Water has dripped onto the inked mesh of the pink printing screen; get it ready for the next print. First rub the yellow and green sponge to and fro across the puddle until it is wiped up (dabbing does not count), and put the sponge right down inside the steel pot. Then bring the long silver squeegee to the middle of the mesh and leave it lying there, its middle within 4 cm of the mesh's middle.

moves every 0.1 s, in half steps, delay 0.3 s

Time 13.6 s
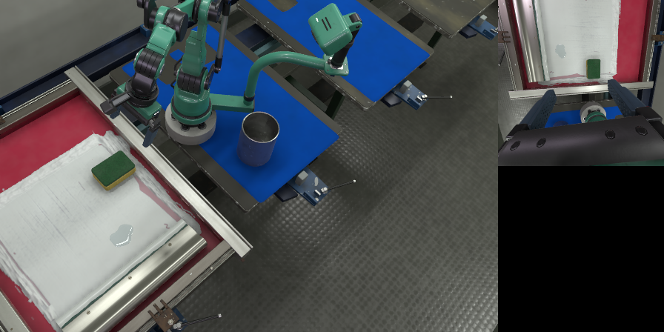C560 R465688370476597497422483561076

hold
R496508506500502500500
R491520514498504498500
R481542525496506498500
R470570540494510498500
R466590546492514498500
R464604546490516499500
R466608544490514499500
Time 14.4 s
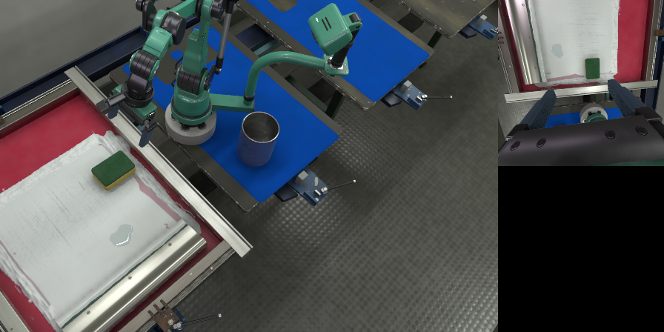C560 R461697375477597495425486565076

R468610544492514498500
R472608537492514500500
R476608531492512502500
R485592523496508502500
R493566512498504500500
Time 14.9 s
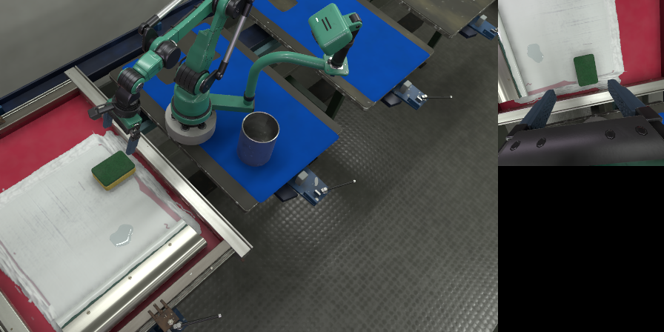C560 R452727387477597489435493576076

R496540504
R498522502
R500510500
hold
hold
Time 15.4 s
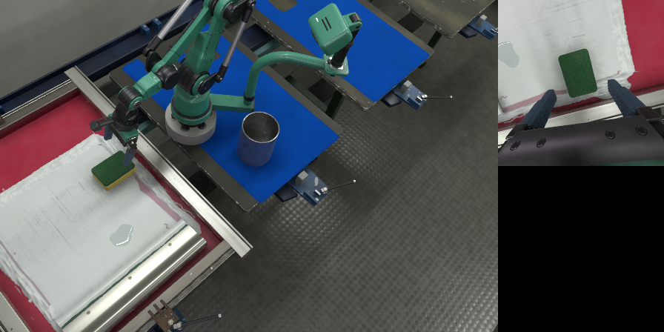C560 R449744390476596487438495578076

R500500500
R500512500502502498500
R500526500
R500542502504500496500
R502552502504500494500
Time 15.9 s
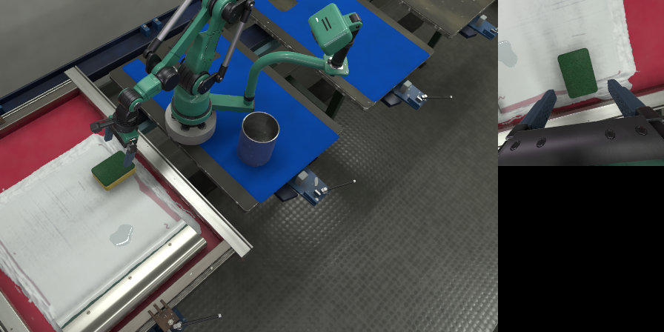C560 R449745390477597488438495579076

R502548500504502496500
R500536500
R500528500500500500500
R500526500
R500522500
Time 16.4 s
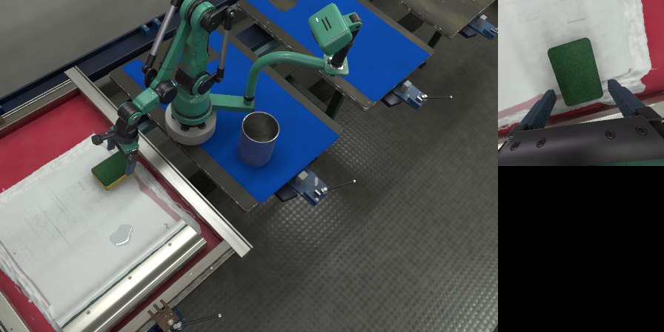C560 R449757391480598491439494579076

R500518500
R500512500
hold
hold
R500498500500500500474
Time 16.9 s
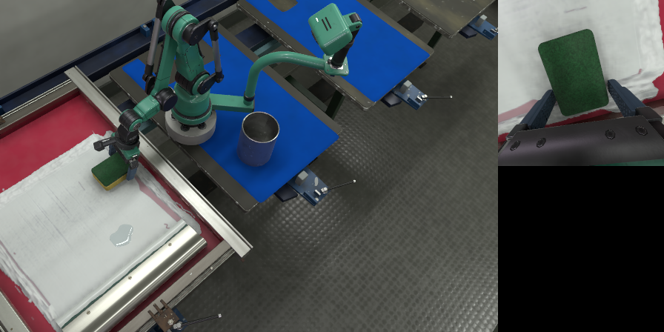C560 R450763391480598491439495579076

hold
R500500500
hold
hold
hold
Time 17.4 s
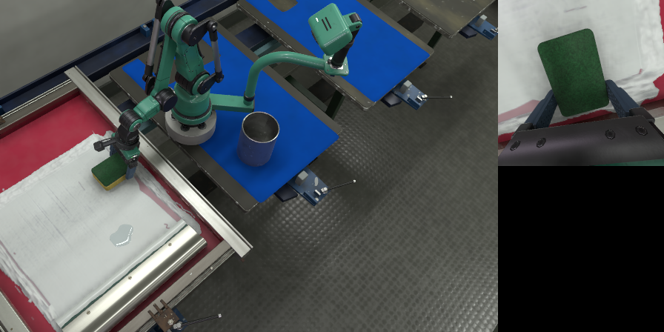C560 R450763391480598491439495579051

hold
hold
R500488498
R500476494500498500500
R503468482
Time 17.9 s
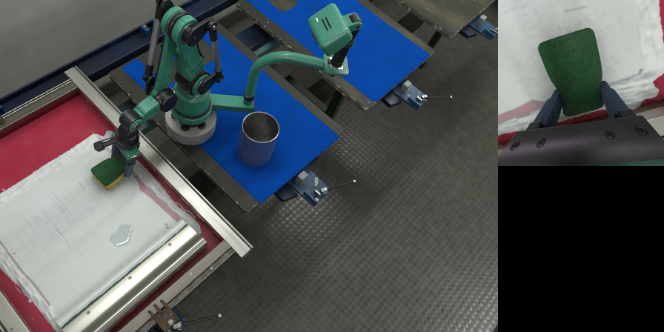C560 R450763391480598491439495579051

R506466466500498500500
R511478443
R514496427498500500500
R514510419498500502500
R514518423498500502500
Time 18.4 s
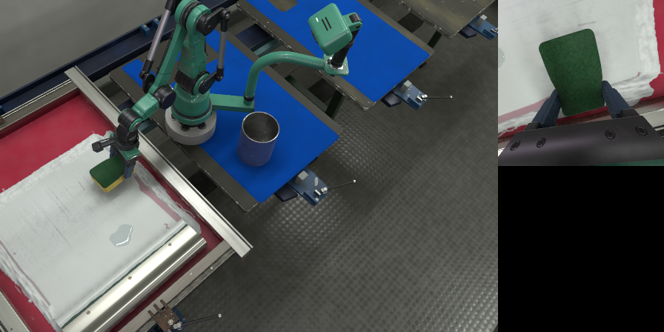C560 R451755383480598491438494578057

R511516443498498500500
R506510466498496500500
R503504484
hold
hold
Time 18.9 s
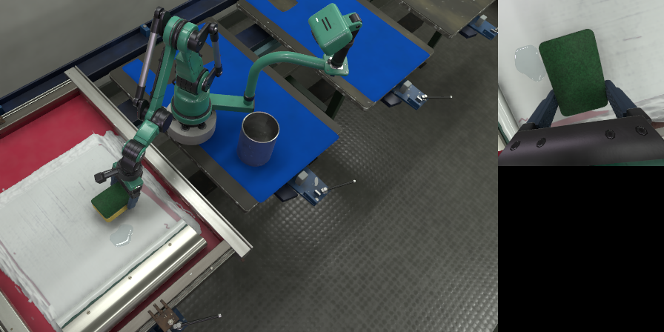C560 R454759366479597489437495577064

hold
R508520492
R515536479
R510524455
R501508434
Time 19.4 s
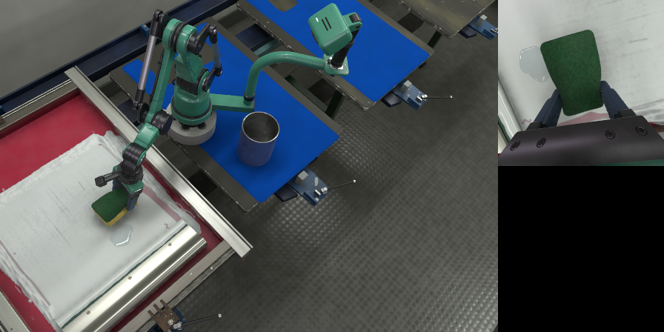C560 R455761365479597489436495577051

R492504424
R484502425
R472502427
R473502437
R507502490
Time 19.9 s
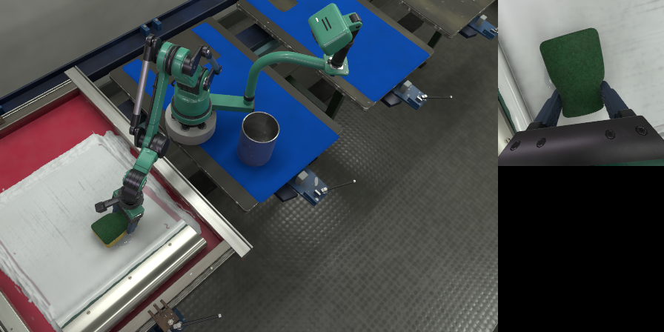C560 R455764348479597490437494577051

R546502538
R567500563
R559500557
R515502511
R464502458
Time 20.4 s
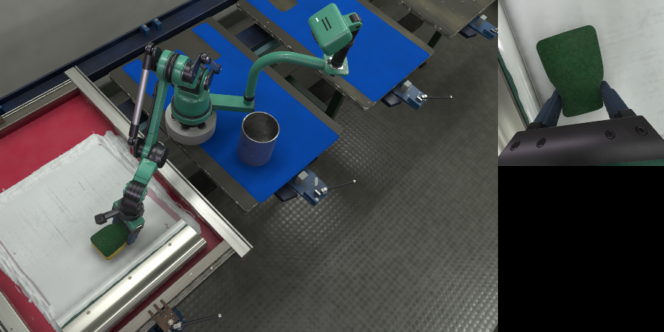C560 R460764349478597489436495577051

R438502433
R443502439
R489500487
R540500536
R565502561
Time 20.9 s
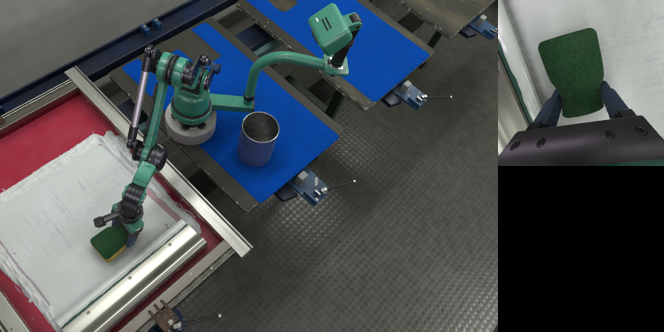C560 R454764341479597490436495577051

R559502559
R509502514
R456502462
R433500441
R431500441
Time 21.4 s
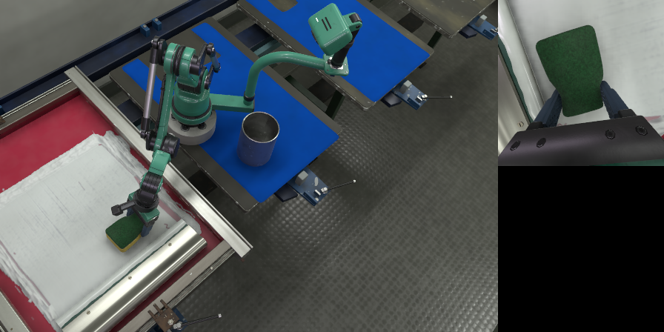C560 R464764350478597489436495577051

R454502462
hold
hold
hold
R500484500500498500500
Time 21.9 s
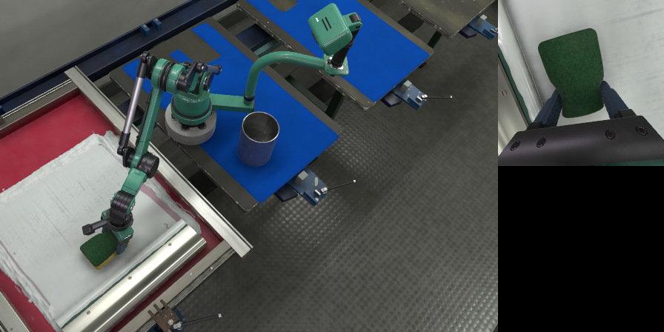C560 R451764339479597489437495577051

R504464504500500498500
R521440517497508490500
R540420530497514480500
R558420545499518472500
R575424560500520468500
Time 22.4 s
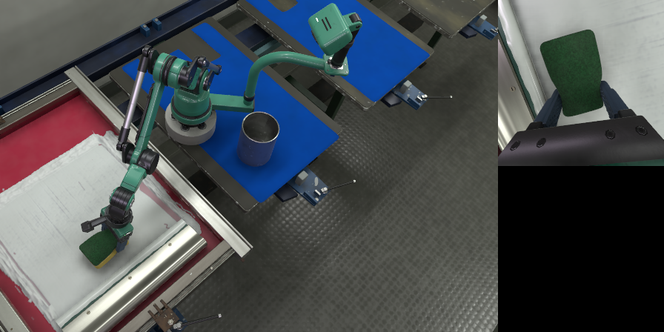C560 R453756340482598489438497578051

R583434566502518468500
R590440569502516466500
R592448573504514466500
R592454575506512468500
R596456577508508468500
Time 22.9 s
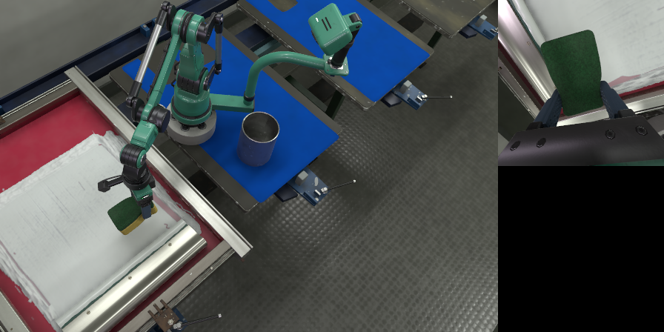C560 R474736356509599490453513588051

R598460577510504467500
R596462577512500467500
R596464579514496469500
R596468579517488471500
R598468581520482469500
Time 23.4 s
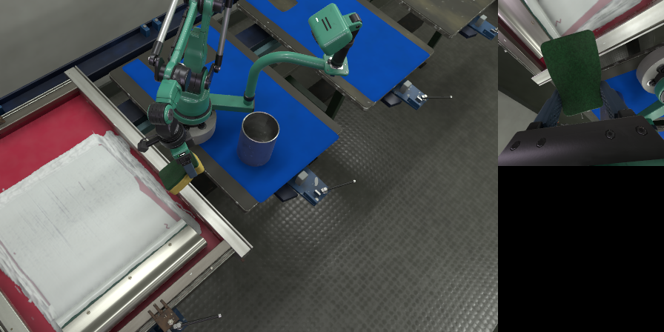C560 R499724378537593497464517592051

R592470581523476471500
R588474580523468475500
R580480574523464479500
R570484567525464483500
R565490563527464485500
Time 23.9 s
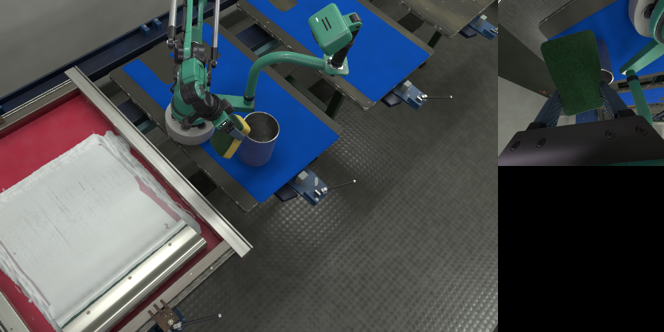C560 R525716400557579523450511586051

R557496557525466487500
R540506542520474493500
R523512525512482497500
R509508510
R502504502
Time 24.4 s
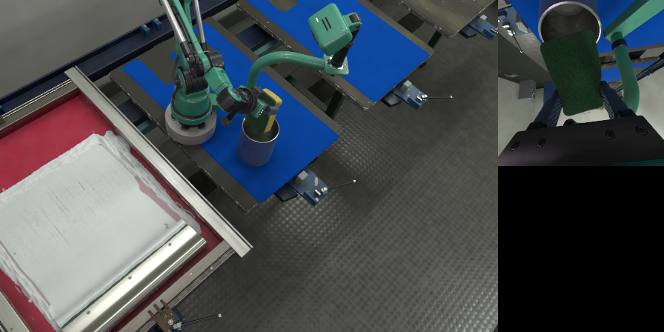C560 R541714416553563556427501568051

R500502500500500498500
hold
R500502500
R502512498
R502524494500500500506
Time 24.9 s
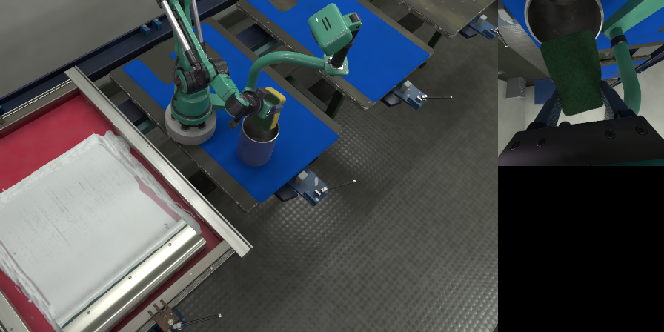C560 R542716417552561559425500566051

R500536492
R498544492
R496546494
R496542494
R498536494
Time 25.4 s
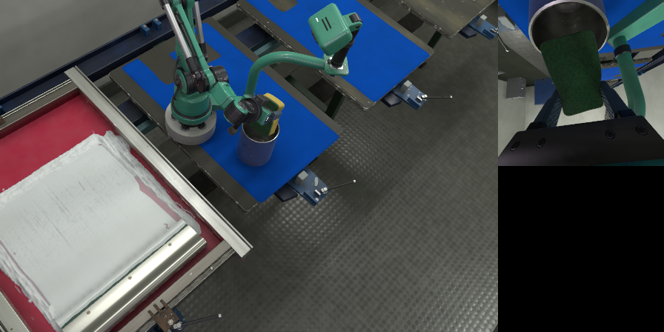C560 R542723416552561560425500566057

R498530496
R498528496
R498526496
R498522496
R498520498
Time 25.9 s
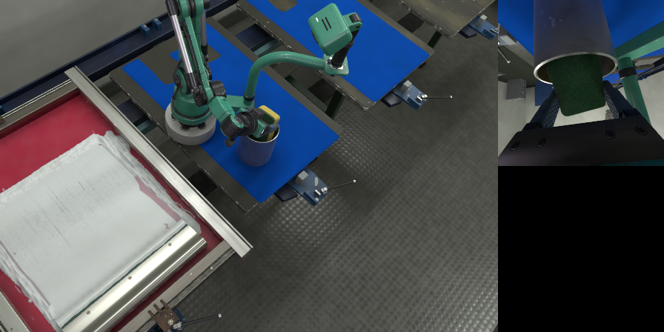C560 R541733415552561560425500566057

R498512500
hold
hold
R500500498500500500511
hold
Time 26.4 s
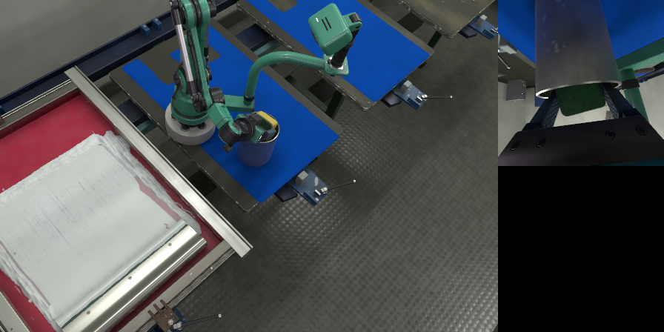C560 R541737414552561560425500566057

R500500500
hold
hold
hold
hold
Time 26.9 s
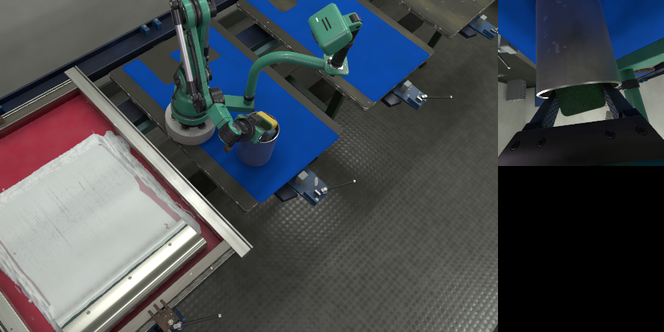C560 R541737414552561559425500566068

hold
hold
hold
hold
R500500500500500500490
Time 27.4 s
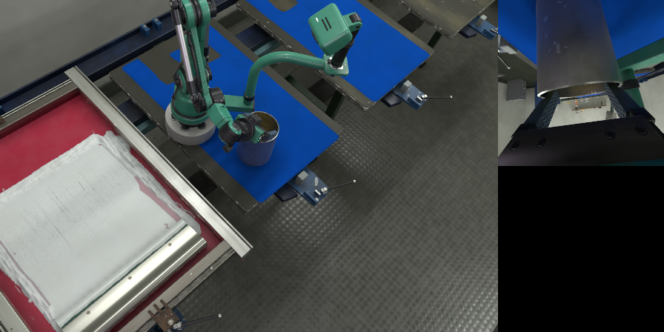C560 R541737414552561560425500566068

R500500500500500500490
R500500500500500500490
hold
hold
hold
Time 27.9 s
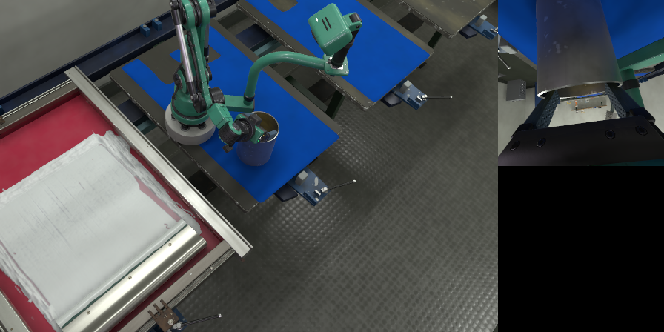C560 R541737414552561560425500566059

R498496498
R496484494
R491472486
R485466479496506504505
R476466467488516509500
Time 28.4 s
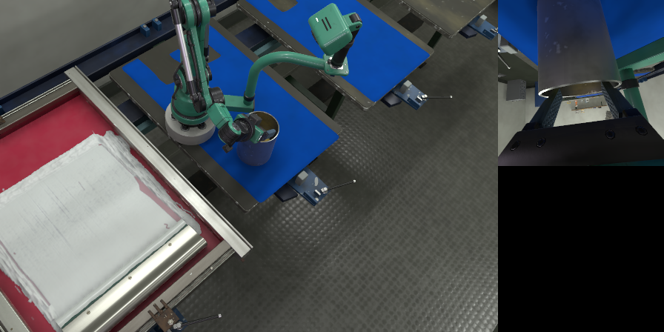C560 R540736413552561559425500566058

R465476446479526517497
R450486422469532526513
R435494403464532534500
R427502396464530538500
R422506390464524540500
